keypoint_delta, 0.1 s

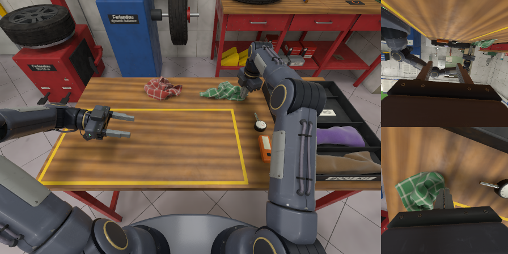R 248 567 631, -3 100 8, 39 8 -92, 2. L -213 484 378, 97 24 0, 0 0 100, 60. Base. Head 0 52. Camera 617, 0 79 61, 100 0 0

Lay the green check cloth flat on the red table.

R492469486495495519496500510 L500500500 B500500500
